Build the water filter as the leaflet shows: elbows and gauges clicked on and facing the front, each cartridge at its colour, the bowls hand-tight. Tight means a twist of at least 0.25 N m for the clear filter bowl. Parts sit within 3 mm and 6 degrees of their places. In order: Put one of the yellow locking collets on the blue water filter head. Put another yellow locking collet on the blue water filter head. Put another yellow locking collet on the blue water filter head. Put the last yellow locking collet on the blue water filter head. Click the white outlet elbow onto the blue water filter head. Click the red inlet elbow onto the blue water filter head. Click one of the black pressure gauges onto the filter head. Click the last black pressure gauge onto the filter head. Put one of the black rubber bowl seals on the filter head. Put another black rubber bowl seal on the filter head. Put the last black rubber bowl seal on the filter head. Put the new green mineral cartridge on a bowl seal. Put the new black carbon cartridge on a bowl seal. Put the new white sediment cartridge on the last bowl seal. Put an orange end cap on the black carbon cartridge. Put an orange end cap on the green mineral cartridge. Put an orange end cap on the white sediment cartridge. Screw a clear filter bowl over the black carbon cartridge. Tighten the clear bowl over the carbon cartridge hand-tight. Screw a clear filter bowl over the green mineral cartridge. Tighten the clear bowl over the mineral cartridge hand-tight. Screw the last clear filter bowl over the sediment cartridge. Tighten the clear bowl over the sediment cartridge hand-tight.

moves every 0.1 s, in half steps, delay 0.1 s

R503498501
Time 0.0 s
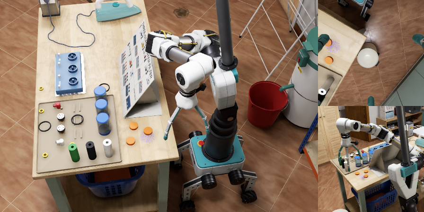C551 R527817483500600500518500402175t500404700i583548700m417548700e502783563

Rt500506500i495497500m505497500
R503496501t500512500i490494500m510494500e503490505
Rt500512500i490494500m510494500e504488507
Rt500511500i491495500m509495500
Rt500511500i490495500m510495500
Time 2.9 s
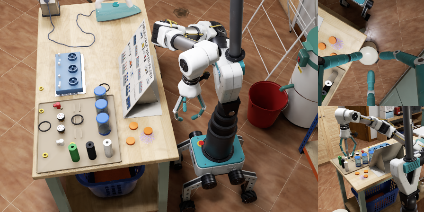C551 R529800484499600500518500402039t500474700i522513700m478513700e508768563

R498448501e510456502
R500446500e510454502
R500442500e513448502
R503444501e513448502
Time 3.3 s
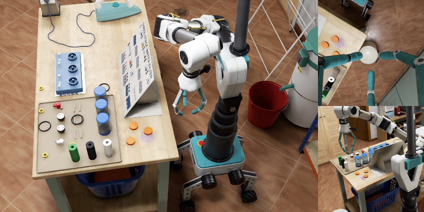C551 R528792484499600500518500402039t500474700i522513700m478513700e510761564

R500446500e513448502
R500448500e510450502
R500446500e510448502
R500448500500500500500e508450503
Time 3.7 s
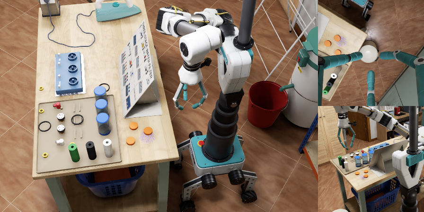C551 R528783484499600500518500402039t500474700i522513700m478513700e512752564

R500450500e507450501
R500454500e504452503
R500460500e499456503
R500474500499500498500e496468502
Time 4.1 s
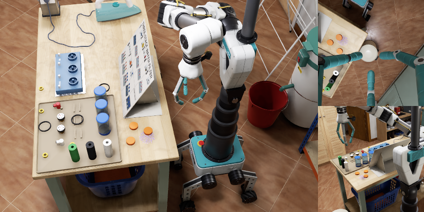C551 R528776483499600500518500402039t500474700i522513700m478513700e514744565

Re496486500
hold
hold
hold
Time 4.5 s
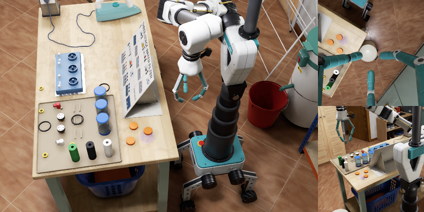C551 R527773483500600500518500402039t500474700i522513700m478513700e513740565

hold
B500501502
B499502509
B499505518
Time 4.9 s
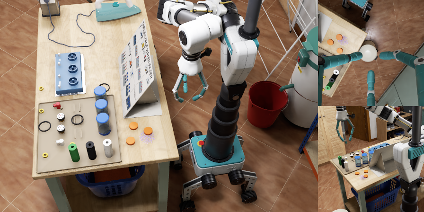C551 R528773483500600500518499402039t500474700i522513700m478513700e513740565

B498508528
B497511538
B496513547
B495515555
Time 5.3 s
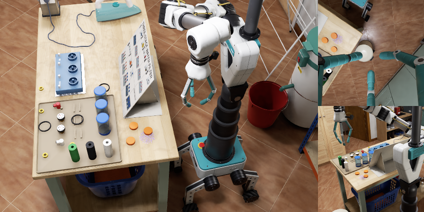C551 R536772476500600499526499403039t500474700i522513700m478513700e516740556

B494516562
B494518569
B493519574
B493521578
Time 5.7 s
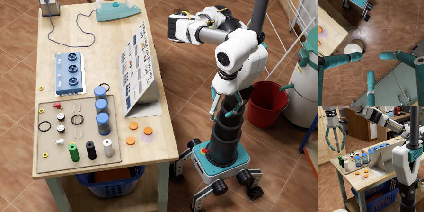C551 R558773461500600500543500410039t500474700i522513700m478513700e524740536

B493522581
B492522583
B492522583
B492522582
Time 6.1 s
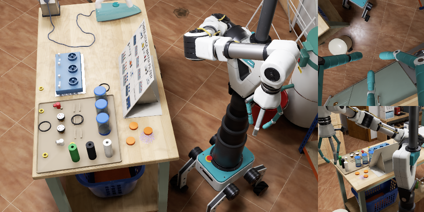C551 R590773448500600500563500422039t500474700i522513700m478513700e540740513

B493521581
R501498502500500500500 B493520578
B493519573
B494518567
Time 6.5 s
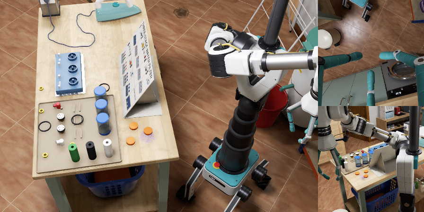C551 R626773443500600500579500439039t500474700i522513700m478513700e560740495

B495517561
B496515553
B496512545
B497509536
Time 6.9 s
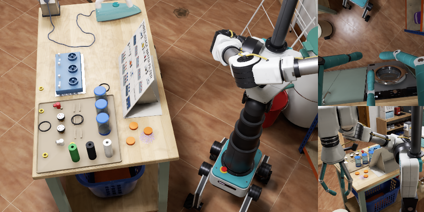C551 R653773445500600500589500455039t500474700i522513700m478513700e579740484

B497507527
B498505517
B499501508
B497494508
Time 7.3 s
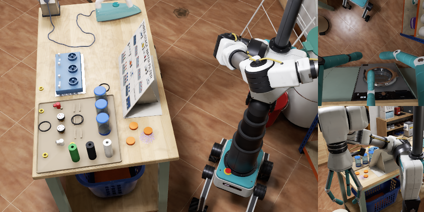C551 R665773448500600500593500462039t500474700i522513700m478513700e588740480

B491483518
B485471533
B480460546
B476451556
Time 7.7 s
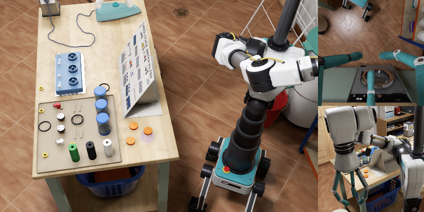C551 R667773455500600501595500468039t500474700i522513700m478513700e586740484

B472446563
B471443567
B471443567
B473446564
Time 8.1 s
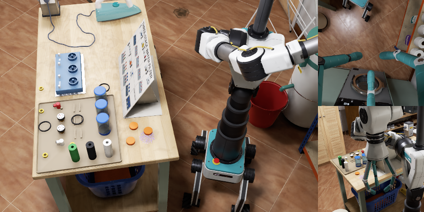C551 R664772483500600500599500485039t500474700i522513700m478513700e581740496

B476452558
B480461548
B484471535
B490482521
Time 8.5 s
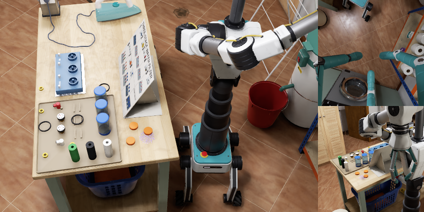C551 R659772508500600500600500502039t500474700i522513700m478513700e577740508

B496493509
hold
hold
hold
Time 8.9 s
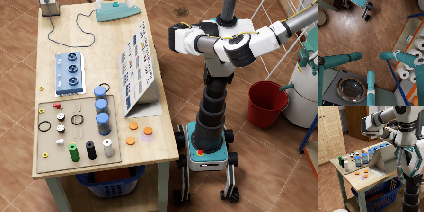C551 R658772514501600500600499506039t500474700i522513700m478513700e577740511

hold
hold
hold
hold
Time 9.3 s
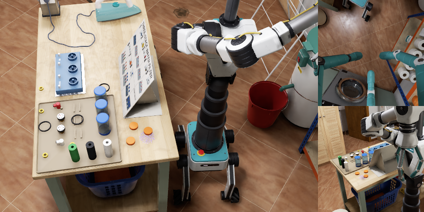C551 R659772514500600500600500506039t500474700i522513700m478513700e576740510

hold
hold
hold
hold
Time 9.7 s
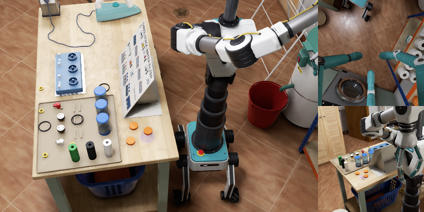C551 R658772514500600500600500506039t500474700i522513700m478513700e575740510

hold
R499500503
Re496496493
Re494490489
Re493484486
Re492482484
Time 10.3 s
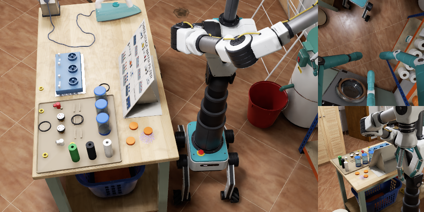C551 R658773514500600500600500506039t500474700i522513700m478513700e575740509

Re491480482
R501500502e490478481
Re490476481
Re491476482
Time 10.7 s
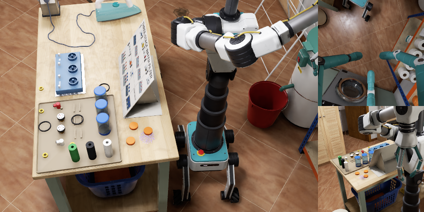C551 R658773514500600500600500506039t500474700i522513700m478513700e574736507

Re492478484
R499498503e493480486
Re494484489
R499496503e495488491
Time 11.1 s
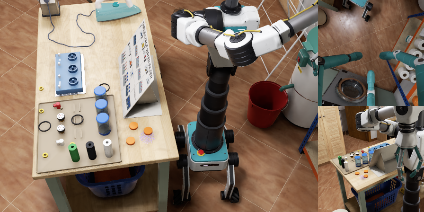C551 R658773514500600500600500506039t500474700i522513700m478513700e573732504

hold
hold
hold
hold
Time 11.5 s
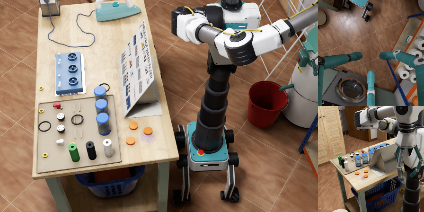C551 R658773514500600500600500506039t500474700i522513700m478513700e572731503

R480502497500502500500e476488492
R457508491500504500500e449474484
R423514482500508500500e405452478
R394520475500512500500e372440477
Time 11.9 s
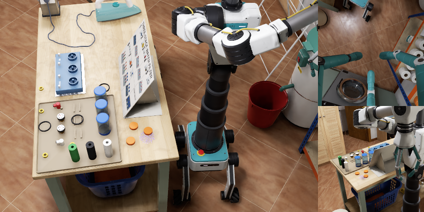C551 R655774513500600500600500505039t500474700i522513700m478513700e569729502

R365526467500514500500e351454470
R346532466500516500500e336480464
R332536464501518502500e331506462
R327538464501518502500e328522469
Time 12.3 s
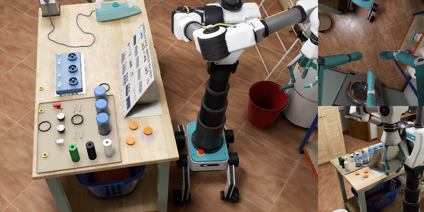C551 R634778507501600499600499497039t500474700i522513700m478513700e547722498

R328538466501518502500e329530480
R330538470501518502500e328536491
R331536471501518502500e328538505
R330538474501518502500e329540518
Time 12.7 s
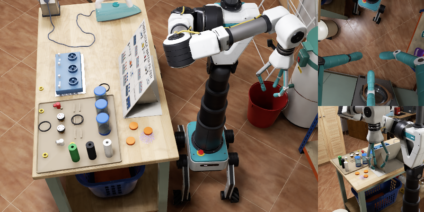C551 R606784501501600500599499487039t500474700i522513700m478513700e519725494

R331536476501518502500
R330538479501518502500
R330538481501518502500
R331538483499518503500
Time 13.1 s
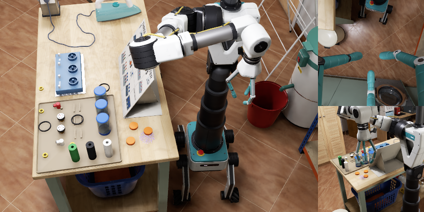C551 R578790497501600500597499477039t500474700i522513700m478513700e491732498

R330538486499518503500e345554588
R331536488499518503500
R330536490501518502500
R330536490501518502500
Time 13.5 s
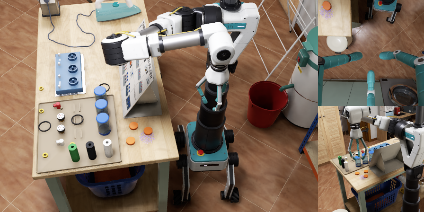C551 R550797494501600500594499467039t500474700i522513700m478513700e466741511

R329538493501518502500
R330538495500518504500
R330538499499518503500
R331540501499518503500
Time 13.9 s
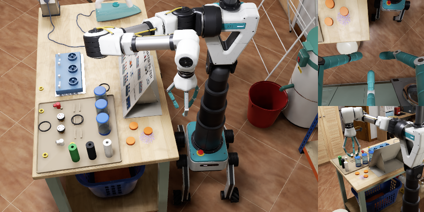C551 R523803492501600500591499458039t500474700i522513700m478513700e446752531

R330542504499518503500
R328542505499518503500
R329544506499518503500
R330546508499518503500
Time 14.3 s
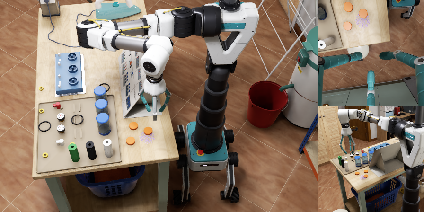C551 R495810492501600500586499449039t500474700i522513700m478513700e435761553

R332548512499516503500
R333552513499516503500
R334554515499518503500e492516601
R335558517499518503500e497514588
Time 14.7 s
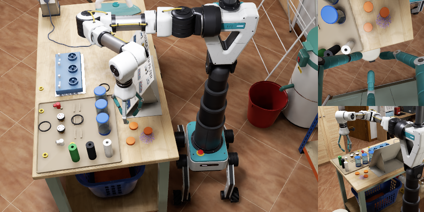C551 R468819494501600500581499441039t500474700i522513700m478513700e431766573

R336562519499518503500e499512575
R337566520499516503500e501508563
R340572523499516503500e502504551
R345578523499516503500e502502538
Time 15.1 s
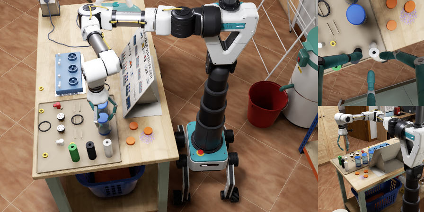C551 R441829496501600500575499434039t500474700i522513700m478513700e431767586

R350588525499516503500e500502525
R359598524499516503500e499502512
R373614524499514503500e497502499
R391626521499512503500e497502486
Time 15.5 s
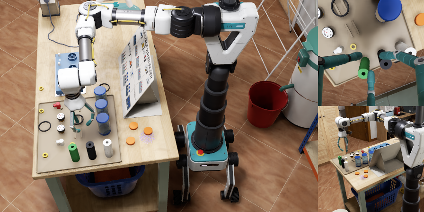C551 R417844500501600500569499427039t500474700i522513700m478513700e431768591

R423632516e497502472
R454628511e496504466
R479610507e497504468
R495584503e500504470
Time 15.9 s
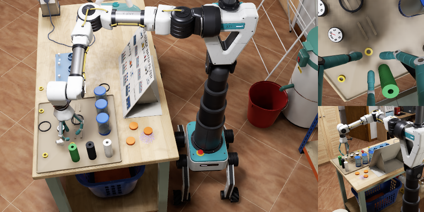C551 R404865502501600501566500425039t500474700i522513700m478513700e431768588

R501554502e500504479
R504532503498502501500
R504516503
hold
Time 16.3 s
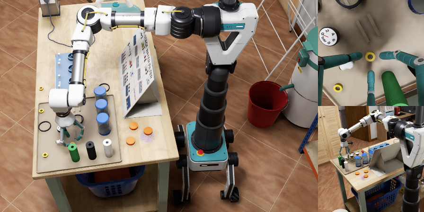C551 R403875502500600500565500424039t500474700i522513700m478513700e431769585

hold
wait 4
R505494502
hold
hold
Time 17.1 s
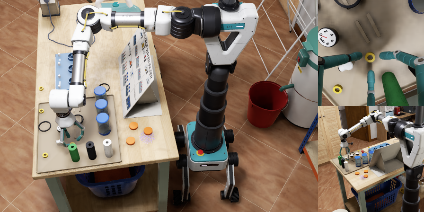C551 R403875502500600500565500424039t500474700i522513700m478513700e431769585

hold
hold
R500508500
R497520499
R497532499
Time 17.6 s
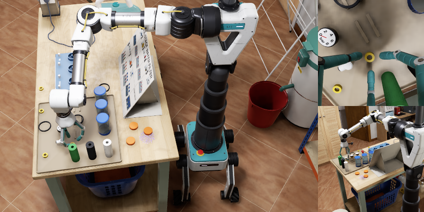C551 R404875502500600500565500424039t500474700i522513700m478513700e431769585

R497538499
R498536501
R501528502
R502518504
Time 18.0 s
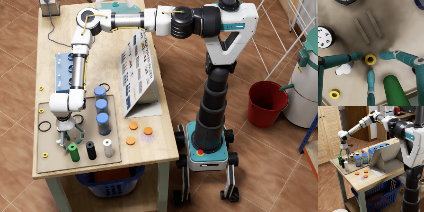C551 R403881501500600500565500424039t500474700i522513700m478513700e431769581

R504510503
hold
Rm499501500
Ri501501500
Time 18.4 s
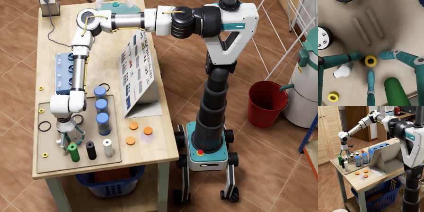C551 R403883501500600500565500424039t500474699i522513699m478513699e431769580

hold
Rt500499500
Ri501501501
R504504503m498501501
R502500504
R502498504t500499501
Ri502501501
Rm498501501
hold
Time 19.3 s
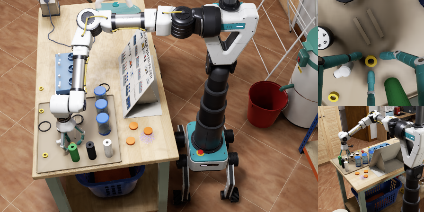C551 R403883501500600500565500424040t500474700i523513700m477513700e431769580

R504500503
hold
Rt500503500i498499500m502499500
Rt500506500i496497500m504498500
hold
Rt500506500i496497500m504497500
Rt500506500i496498500m504497500
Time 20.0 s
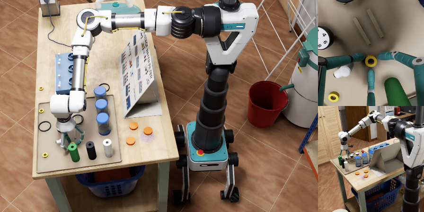C551 R403883501500600500565500424031t500479700i519511700m480512699e431769581

Rt500506500i495498500m504497500
Rt500506500i496498500m504498500
Rt500506500i496498500m504498500
Rt500501500i500499500m501500500
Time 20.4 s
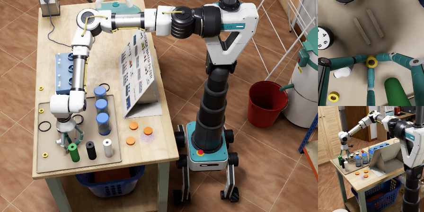C551 R403883501500600500565500424021t500485700i515509700m484509700e431769581

Rt500504498i494496498m506497498
Rt500508497i489493496m511494496
Rt500509497
Ri489494496
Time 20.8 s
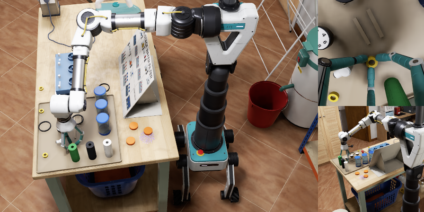C551 R403883501500600500565500424019t500486699i515508699m485509699e431769581

R502494504
R502488504
R504478503m510494496
R502466504
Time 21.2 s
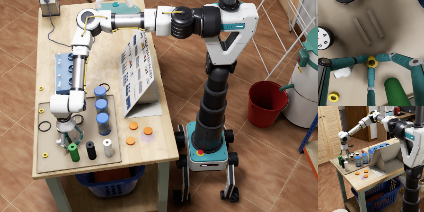C551 R403882501500600500565500424018t500486699i514508699m485509699e431769581

R498454517
R492446536500502500500
R481442571500506500500
R469442604500510500500
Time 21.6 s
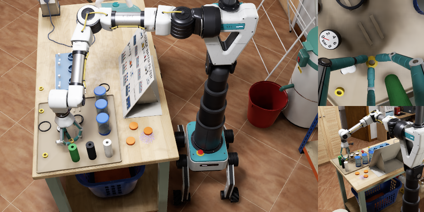C551 R402876504500600500565500424018t500486699i514508699m485509699e431768585

R458448635500512500500e516498616
R453452651500514500500e525502625
R452460661500514500500
R452468666502516499500
